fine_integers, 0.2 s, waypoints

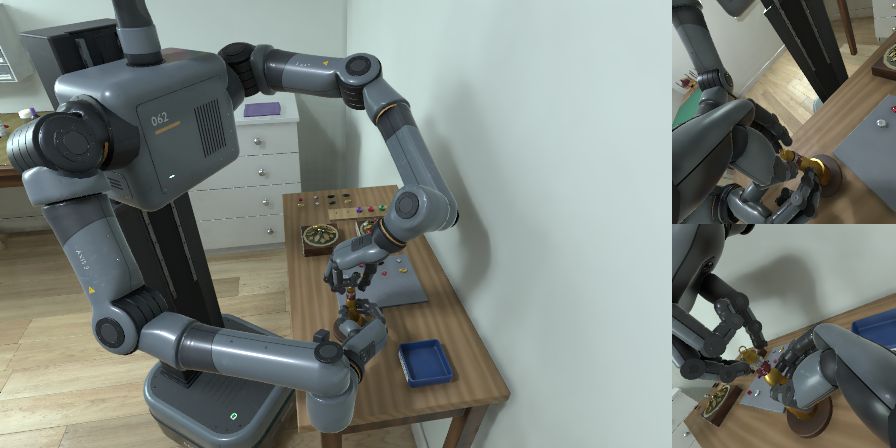R 501 -26 839, -66 70 -25, 73 69 0, 15, tips 17 29 124, 25 60 124, 6 61 124, -14 43 57. L 492 -21 900, 0 -1 -100, 92 40 0, 22, tips 17 -28 123, 25 -66 124, 6 -66 125, -13 -40 66. Base. Camera 709 -512 1441, -37 72 -59, 89 45 0
50145,-2639,83854,-7404,-17137,-5696,1545,1656,2873,12358,2472,6032,12411,560,6104,12358,-1354,4276,5674,49213,-2082,89974,17148,26264,-112,2187,1662,-2753,12345,2523,-6579,12420,560,-6600,12475,-1310,-4011,6634,0,0,0

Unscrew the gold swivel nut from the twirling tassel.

50073,-2621,83805,-7470,-17150,-5767,125,1932,5981,11155,2373,4666,11897,560,4413,11473,-1346,4285,5676,49367,-2223,90032,26757,16504,59,2214,1657,-2765,12345,2572,-6535,12421,560,-6581,12479,-1330,-4004,6607,0,-1,0
